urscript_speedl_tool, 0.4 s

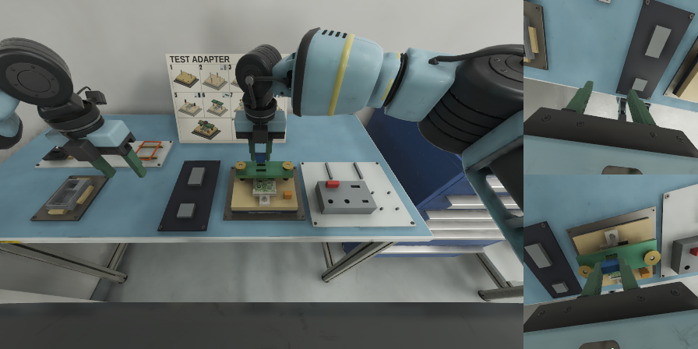R -3 330 344, 0 100 -1, 100 0 0, 29. L -314 303 263, 0 100 0, 100 0 1, 62. Base. Head 0 50. Camera 1305, 0 77 64, 100 0 0

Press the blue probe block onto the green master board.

speedl(in_tool([0.005, 0.004, 0.033, 0.00, 0.00, 0.00]), a=5) # right
rq_move(255) # right
speedl(in_tool([0.000, 0.000, 0.000, 0.00, 0.00, 0.00]), a=5) # left
rq_move(112) # left
set_base([0.000, 0.000, 0.000])
set_head([0.00, 0.00])
